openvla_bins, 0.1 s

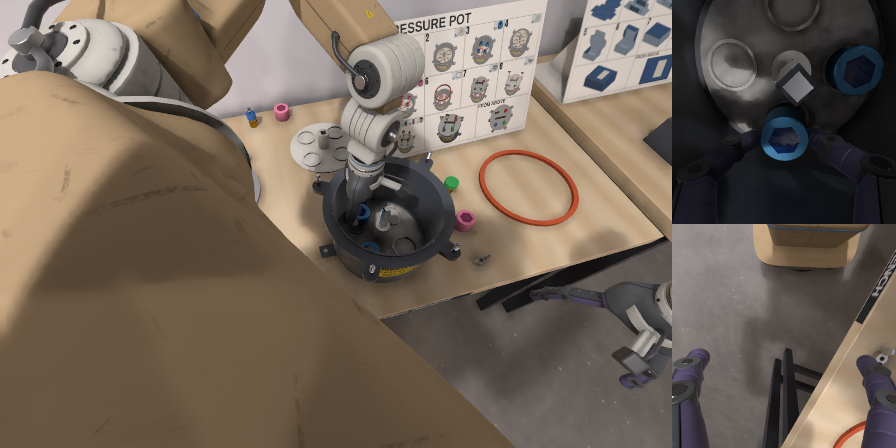R 364 164 430, 0 50 87, -57 -71 41, 126, tips 0 -74 146, 0 74 147. L 50 -27 612, 0 49 87, -44 78 -44, 35, tips 0 27 145, 0 -25 146. Base. Head 55 60. Camera 583, 0 -50 -87

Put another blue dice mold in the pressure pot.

128 128 128 128 128 128 255 128 128 128 128 128 128 127 129 129 128 128 128 41 128 128 128 128 128 128 128 128 128 128 128
